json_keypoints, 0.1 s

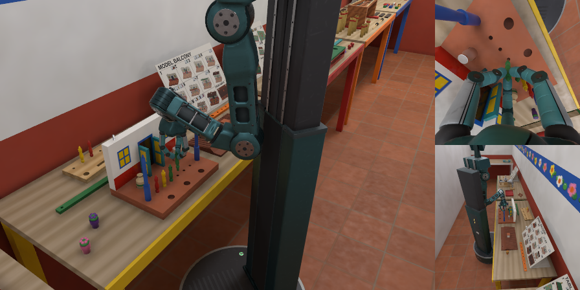R 196 -167 117, -2 -2 -100, 52 85 -3, 8, tips 0 -10 152, 11 6 152, -11 7 152. Base. Camera 424 821 774, -30 -79 -53, -94 35 0
{"arm": {"points": [198.4, -164.4, 236.9, 188.4, -178.4, 117.4, 202.8, -154.9, 116.6], "thumb": [0.0, -10.5, 151.9], "index": [10.9, 6.3, 151.8], "middle": [-11.3, 6.5, 151.9]}, "base": [0.0, 0.0, 0.000]}

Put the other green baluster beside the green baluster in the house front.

{"arm": {"points": [196.3, -166.6, 227.9, 189.4, -174.4, 108.0, 200.3, -157.6, 107.9], "thumb": [0.0, -1.1, 146.6], "index": [-1.2, 0.3, 145.4], "middle": [1.7, -0.9, 144.2]}}
